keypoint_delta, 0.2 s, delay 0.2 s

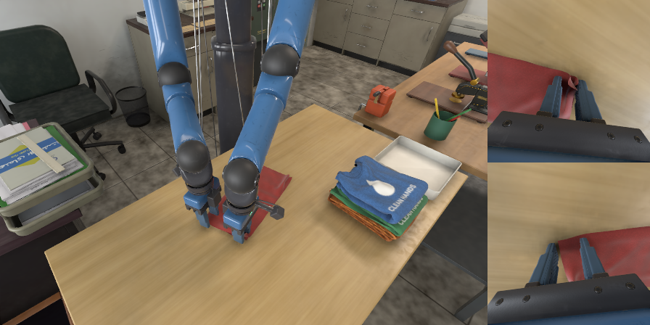R -94 636 486, 9 100 0, 49 -4 87, 36. L -2 637 433, 1 100 4, -49 4 -87, 25. Base. Camera 650, 0 66 75, 100 0 0

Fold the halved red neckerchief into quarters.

R502503503512498522488500480 L503504502505500518490501491 B500500500
